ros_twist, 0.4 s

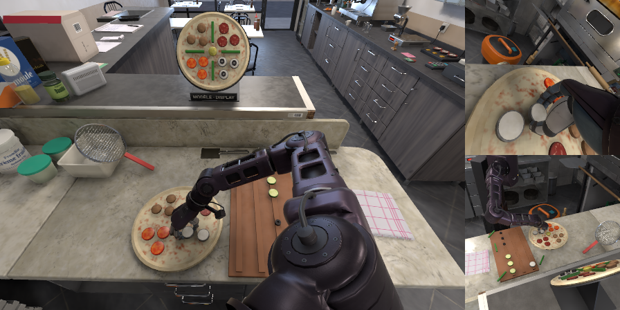R 395 -176 22, 0 0 -100, 33 94 0, 31, tips 12 16 104, 20 59 105, 5 60 105, -9 36 47, -18 35 43. Base. Head -48 44. Camera 105 -64 630, 47 -53 -70, -75 -67 0

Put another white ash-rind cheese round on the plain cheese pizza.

twist: {linear: {x: 0.000, y: 0.000, z: -0.002}, angular: {x: 0.00, y: 0.00, z: 0.00}}
gripper: {position: 0.038}
thumb: {thumb_x: -0.003, thumb_y: -0.045, thumb_z: 0.006}
index: {index_x: 0.003, index_y: 0.029, index_z: 0.004}
middle: {middle_x: 0.000, middle_y: 0.025, middle_z: 0.003}
ring: {ring_x: 0.000, ring_y: 0.000, ring_z: 0.000}
little: {little_x: 0.000, little_y: 0.000, little_z: 0.000}
cmd_vel: {linear: {x: 0.000, y: 0.000}, angular: {z: 0.000}}
head: {pan: 0.00, tilt: 0.00}
